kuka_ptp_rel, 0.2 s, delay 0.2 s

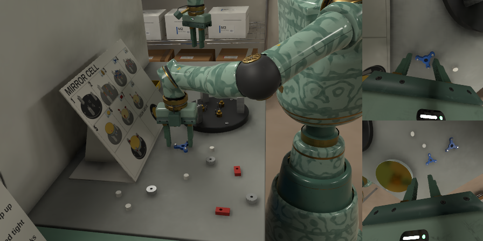R joints 103 73 -99 122 -123 106 -30, 385 -334 157, 0 0 -100, 72 -70 0, 27. L joints 80 34 -94 90 105 -93 -17, 495 169 20, 0 0 -100, -98 22 0, 54. Torso joints 369. Base. Camera 492 1087 587, -1 -88 -48, -100 5 -8

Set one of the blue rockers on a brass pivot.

L: PTP_REL {A1 -0.06, A2 -0.06, A3 0.00, A4 -0.10, A5 -0.05, A6 0.04, A7 -0.06}
